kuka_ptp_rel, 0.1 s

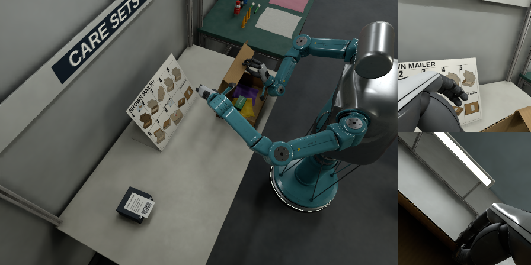R joints 84 13 -110 94 -56 -103 108, 593 -15 266, 100 -2 5, -5 0 100, 1, tips 15 38 124, 21 53 126, 4 54 125. L joints 89 46 -56 69 98 -61 30, 664 240 292, -2 -70 -71, -100 3 0, 66, tips 15 -6 124, 21 -87 125, 4 -87 125. Torso joints 258. Base. Camera 378 986 1228, 22 -48 -85, -90 -43 0

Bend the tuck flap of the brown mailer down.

R: PTP_REL {A1 0.00, A2 0.01, A3 0.02, A4 0.04, A5 -0.03, A6 -0.01, A7 -0.05}
R: GRIP(0.0)
L: PTP_REL {A1 0.00, A2 0.04, A3 0.01, A4 0.07, A5 0.00, A6 0.00, A7 0.03}
